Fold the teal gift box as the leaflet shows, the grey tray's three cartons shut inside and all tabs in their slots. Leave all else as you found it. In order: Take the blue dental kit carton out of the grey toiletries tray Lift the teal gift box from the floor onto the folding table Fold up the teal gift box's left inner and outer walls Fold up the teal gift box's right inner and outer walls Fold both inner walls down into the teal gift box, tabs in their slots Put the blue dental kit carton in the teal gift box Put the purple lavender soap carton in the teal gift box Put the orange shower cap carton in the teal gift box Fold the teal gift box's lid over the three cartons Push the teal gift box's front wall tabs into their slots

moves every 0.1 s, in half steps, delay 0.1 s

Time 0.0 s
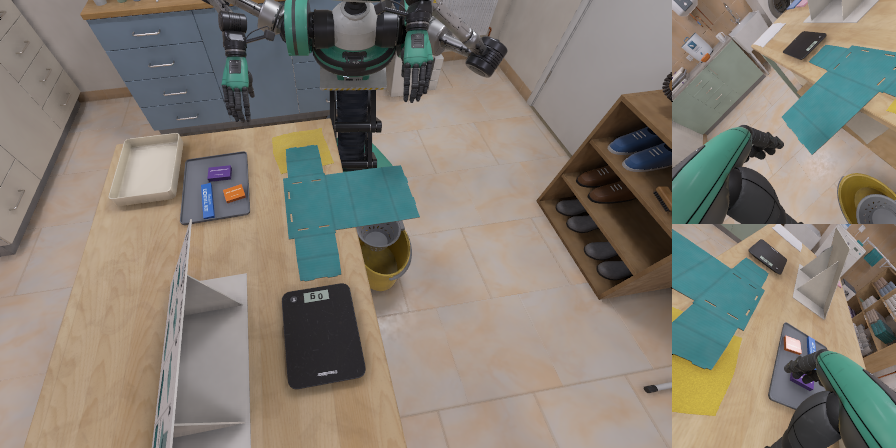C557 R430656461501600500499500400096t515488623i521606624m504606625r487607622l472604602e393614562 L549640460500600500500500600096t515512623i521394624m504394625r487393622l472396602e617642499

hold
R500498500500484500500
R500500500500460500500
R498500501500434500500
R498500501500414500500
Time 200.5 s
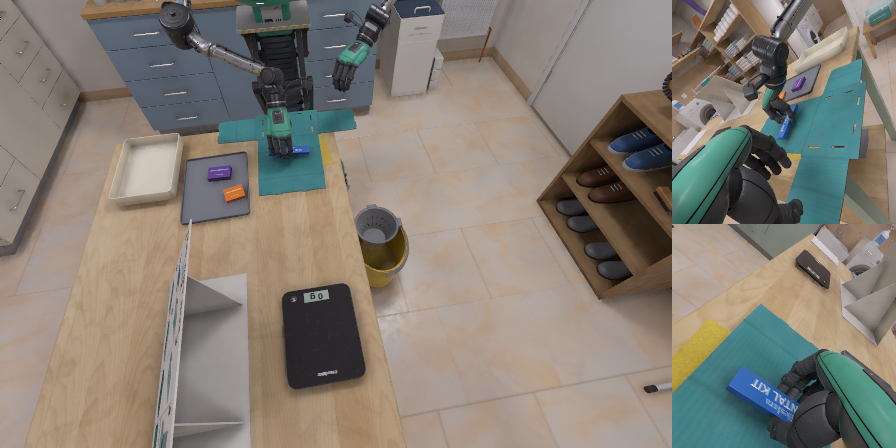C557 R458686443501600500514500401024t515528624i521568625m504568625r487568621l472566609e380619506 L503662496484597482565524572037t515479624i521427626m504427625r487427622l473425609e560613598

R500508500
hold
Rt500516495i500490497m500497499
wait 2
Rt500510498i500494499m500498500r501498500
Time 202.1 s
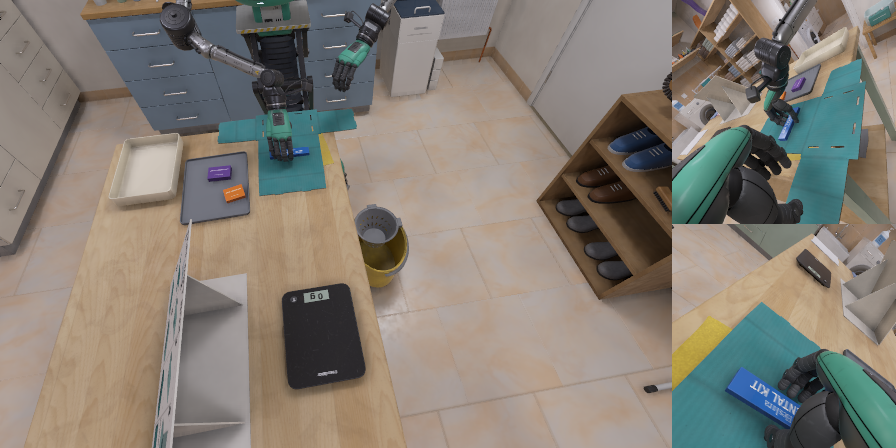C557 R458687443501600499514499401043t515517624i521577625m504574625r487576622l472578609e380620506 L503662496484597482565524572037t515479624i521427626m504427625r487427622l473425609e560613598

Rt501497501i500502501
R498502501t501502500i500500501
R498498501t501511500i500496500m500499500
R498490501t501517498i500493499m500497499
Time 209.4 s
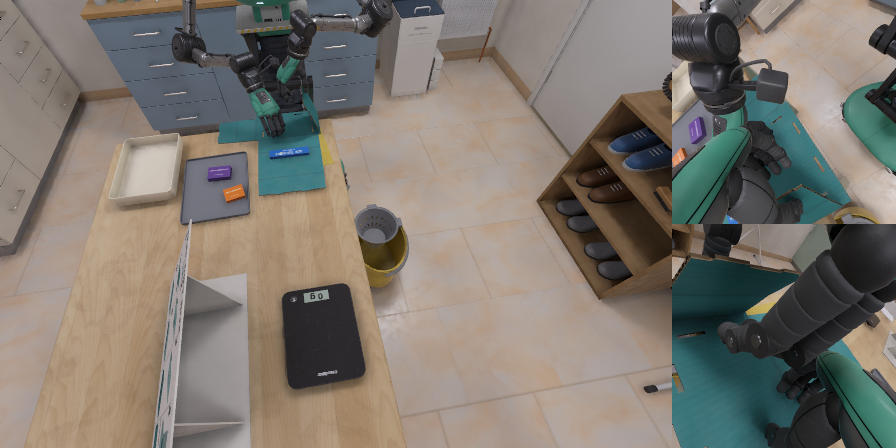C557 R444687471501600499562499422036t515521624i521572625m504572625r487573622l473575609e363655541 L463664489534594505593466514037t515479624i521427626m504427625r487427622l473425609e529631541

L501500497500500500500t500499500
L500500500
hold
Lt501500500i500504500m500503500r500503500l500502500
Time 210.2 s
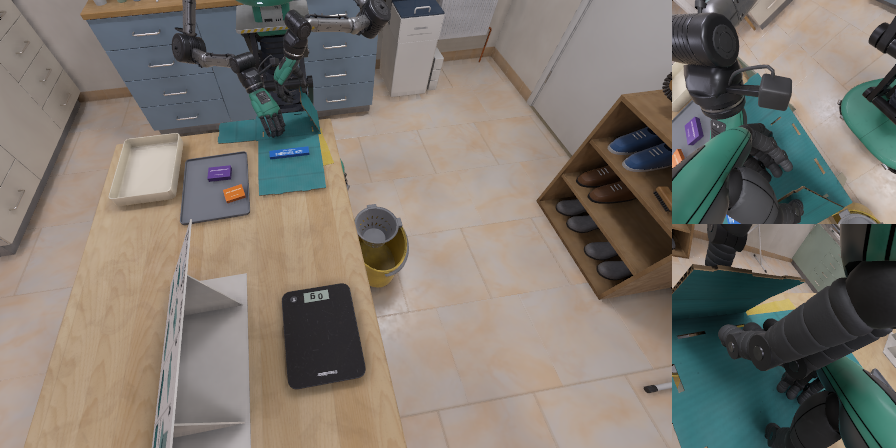C557 R444687471501600499562499422036t515521624i521572625m504572625r487573622l473575609e363655541 L463664489534594505593465514032t515480624i521433626m504432625r487432622l473429609e529631541

Li500506500m500505500r500505500l500505500
Li500506500m500505500r500505500l500505500
Ri500505501 Li500506500m500505500r500505500l500505500
Li500507500m500505500r500505500l500505500
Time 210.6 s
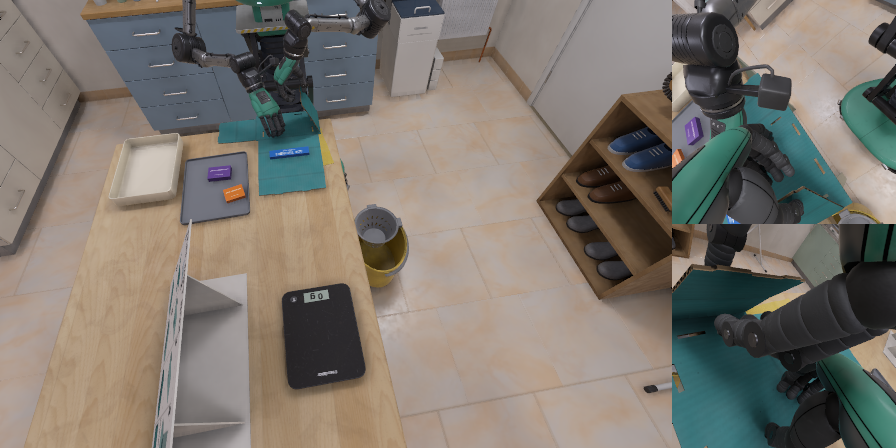C557 R444687471501600499562499422036t515522625i521573625m504572625r487573622l473575609e363655541 L463664489534594505593465514024t515480624i521442626m504439625r487439622l472437609e529631541

Rt502498500 Li500507499m500505500r500505500l500505500
Li500506499m500505500r500505500l500505500
Lm500505500r500505500l500505500
Lm500505500r500505500l500506500
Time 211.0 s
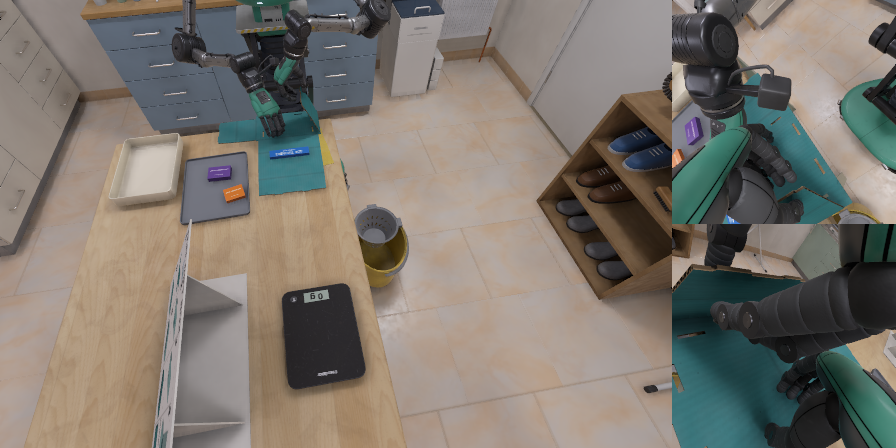C557 R444687471501600499562499422036t515521624i521572625m504572625r487573622l473575609e363655541 L463664489534594505593465514018t515480624i521449625m504445626r487445622l472442609e529631541

Lt500493499m500501499r500506500l500507500
Lt501483497i499506498m500502498
Lt502473493i499511495m501504497
Lt503470489i499514493m501506497
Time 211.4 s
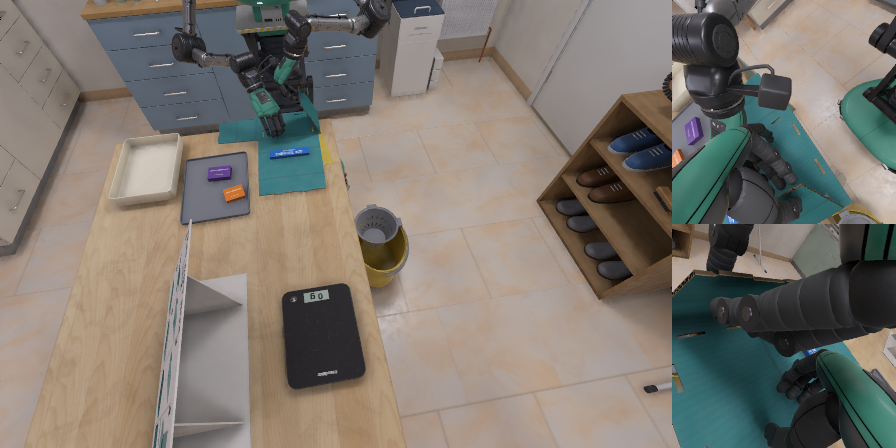C557 R444687471501600499562499422036t515521624i521572625m504572625r487573622l473575609e363655541 L463664489534594505593465514004t515470623i521453624m504448624r487451622l472450609e529631541

Lt502478491
Lt503477491i499518492m500506498r501506497l500501500
Li501519491m500507498
Lt504476490i501520490
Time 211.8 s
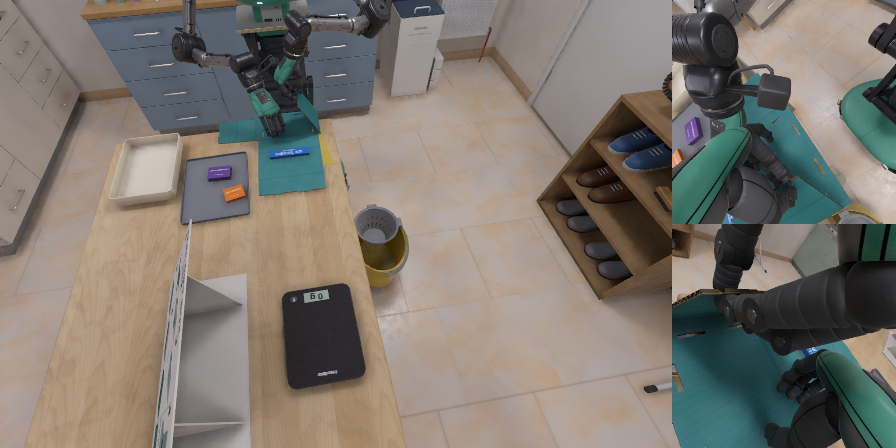C557 R444687471501600499562499422036t515521624i521572625m504572625r487573622l473575609e363655541 L463664489534594505593465514000t515465622i520453624m504452623r487452622l472451609e529631541

L501502497499500498500t503474489m500507497
L504502498500500496500t503473489i498518491r501504498
L509500500502500487500
L515500498503500480500
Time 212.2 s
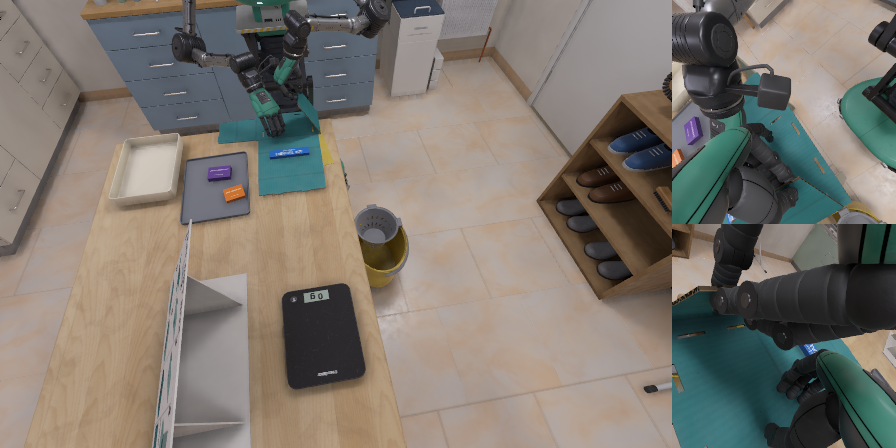C557 R444687471501600499562498422036t515521624i521573625m504572625r487573622l473575609e362655541 L464664489537593505592463514000t515466623i520454624m503453623r487453621l472451609e528630540

L520502498503500473500
Ri500505501 L523504501505500468500
L523508501506500465500e490470474
L523514501506500465500e492462473
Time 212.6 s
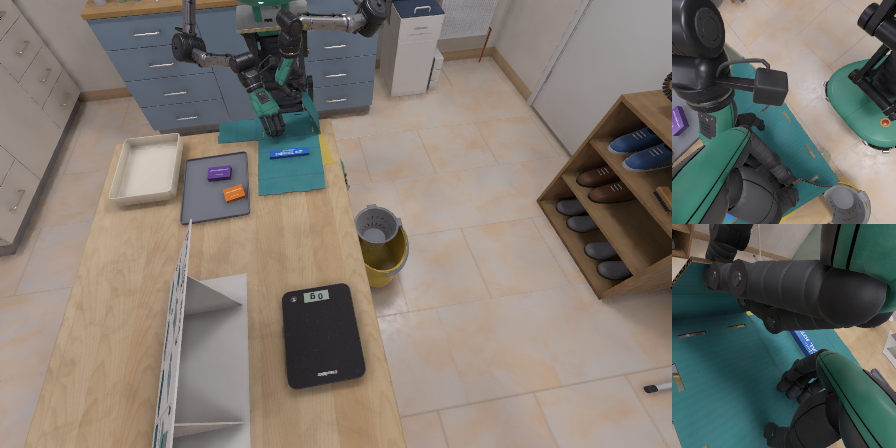C557 R444687471501600499562498422036t516521624i521573625m504572625r487573622l473575609e362655541 L468663490555583507583445512000t515467623i520455624m503454623r488454621l472451609e525626535

L528520501506500465500t503471487i498515492m501504498r500501500e493464474
Rt500499500 L530526501507500467500e493470479
L530530501505500472500e496474484
L530530501504500477500e499476489
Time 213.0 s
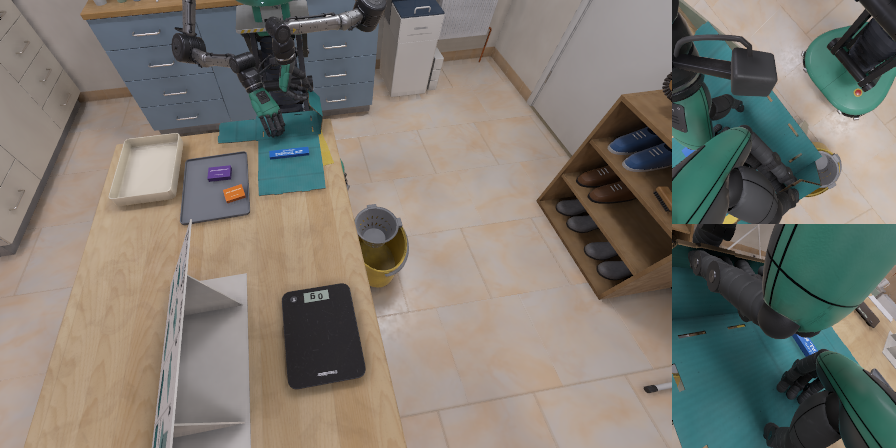C557 R444687471501600499562498422037t516521624i521573626m504572625r487573622l473575609e362655541 L474666490574567510566426509000t516467623i521455624m504454623r487454621l472451609e523619531

Rt499499500 L529528502503500485500e503488496
L523522504501500490500
L514514501
Rt499500501
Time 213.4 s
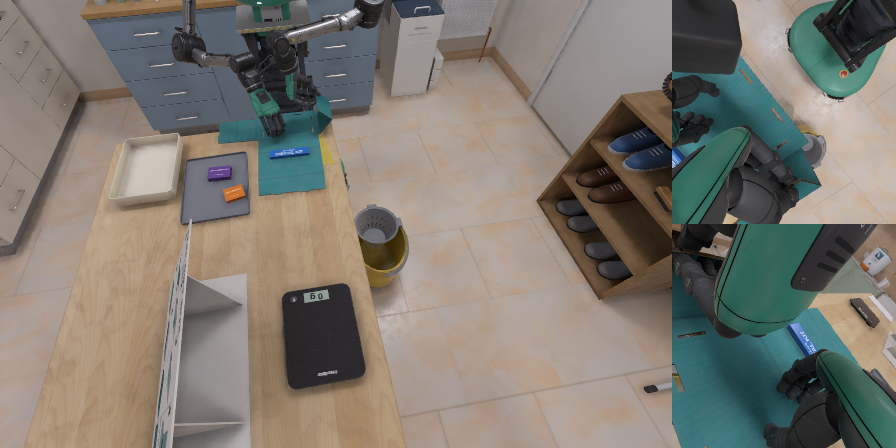C557 R444687471501600499562498422037t516520624i521572625m504572625r487573622l473575609e362655541 L480671491580558511558419509000t516467623i521455624m504454623r487454621l472451609e524618530

Ri500505501
L499502498
Rt499500500 L499500498t501479493i498512494m501504498
L502494499500500509500t500492498i499504498m500501499r500501500
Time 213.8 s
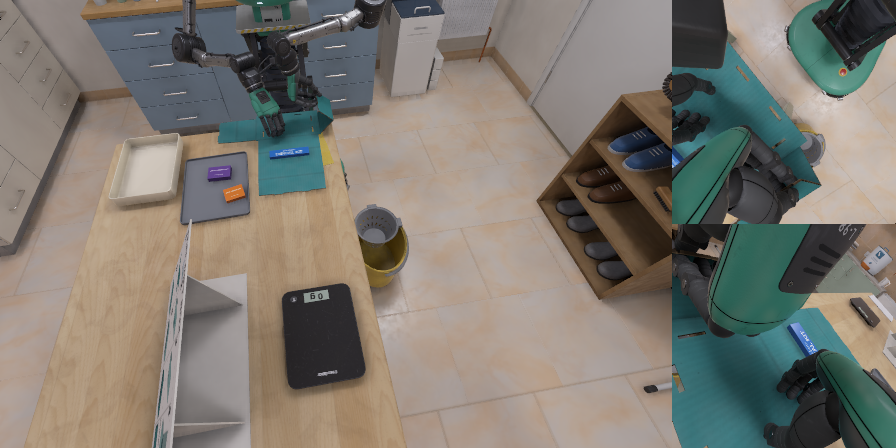C557 R444687471501600499562499422036t516521625i521573626m504572625r487573622l473575609e363655541 L480671491580559511558419508000t515467623i521455624m504454623r487454621l472451609e524618530

L504486498497500520500t500501500i500499500m500499500r500499500l500499500
Rt498500499 L506480499497500527500r500498500l500498500
L509476500495500532500t500501500i500498501m500498500r500497500l500497500
L509472500496500534500t500501500i500498501m500497500r500497500l500497500
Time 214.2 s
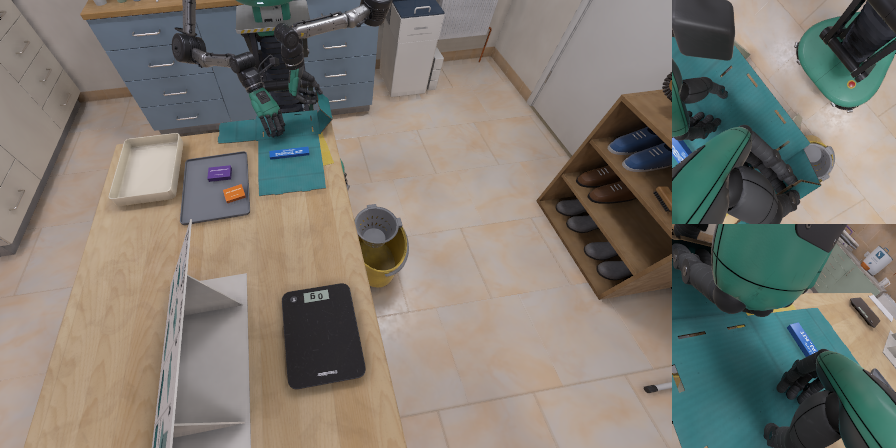C557 R444687471501600499562498422036t514521624i521572626m504572625r487573622l473575609e363655541 L480668491568573509572431510002t515470624i521453625m504453623r487452621l472449609e532617535

Rt500501500 L510468497497500536500t500505500i500493501m499492501r500493500l500493500
Rt501500500i501505500 L510464497495500537500t500511500i500483500m500483501r500485500l499484500
L510458497495498537500t500514501i500478500m500479502r500482500l500482500
L511454499495498537500t500509500i500482499
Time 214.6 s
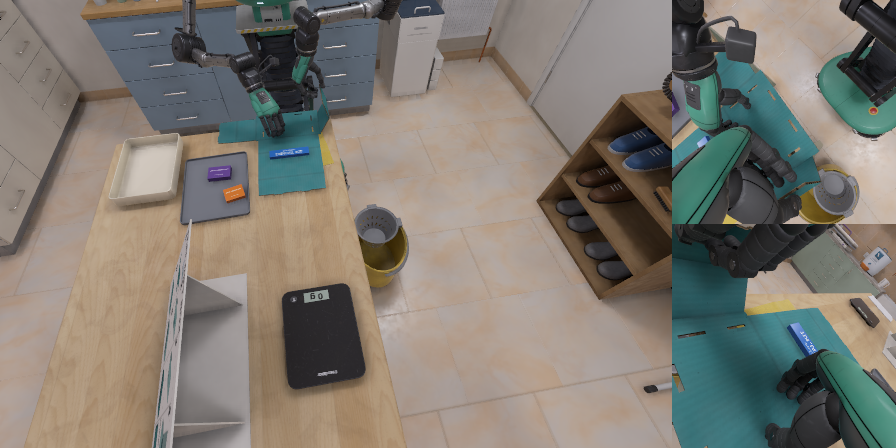C557 R444687471501600499562498422036t515521624i521573625m504572625r487573622l473575609e362655541 L481660491546588506588453512027t515479624i521438626m503436624r487438621l471434610e541616543

R500510500 L511452496494498535500t500503501m501492501r500490500l501491500
R500506500i500503500 L508460493494492531500t500498500i500496500r500494500
R500502500t501505500i500499500m500499500 L501472490494484526500t500497500m500499500
R501494502t501509499i499496500m500498500 L492486486495476521500t500497500m500499500
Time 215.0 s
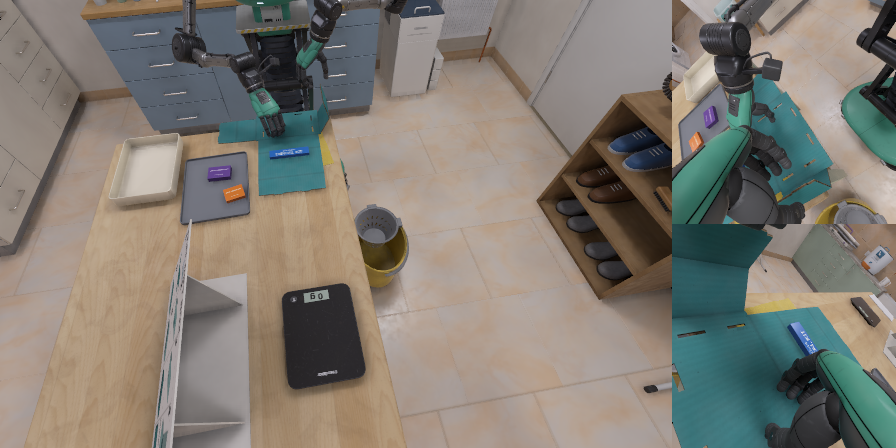C557 R444687471501600500562499422036t515522624i521573625m504572625r487573622l473575609e363655541 L481652490524597504595476520038t515481624i521428626m504428625r487427621l472425610e547616551

R501486502t501510499i499495500 L486498483495470516500t500498500
R501480502t500505499 L482504480493466513500e507502512
R498476501t499492501i500503500m500502500 L482504480493466513500
R498476501t499491501 L482502480493466513500
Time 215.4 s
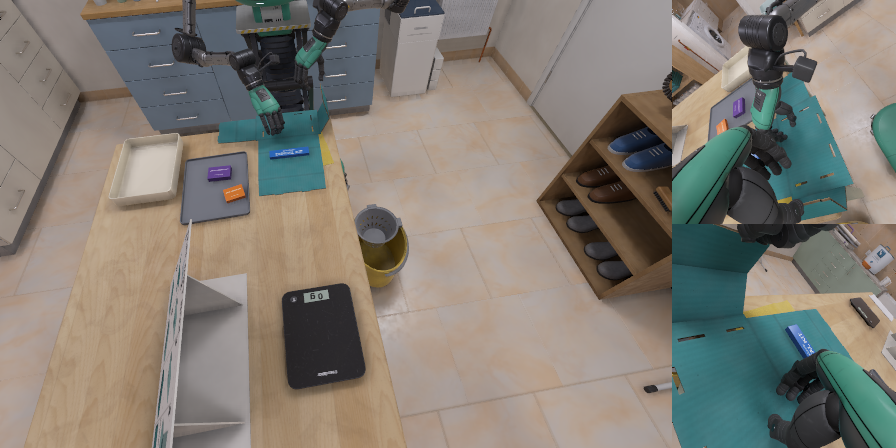C557 R444683472500600500562500422026t515528623i520569625m504571625r487573622l473575609e363654540 L477652486512599504590487542037t515479624i521427626m504427625r487427621l472425610e549616553

R498478501 L480504481493466513500
R494480501 L480506481493466513500
R485480502499496498500 L480508481494466510500
R464484506496490493500 L480516484495468507500
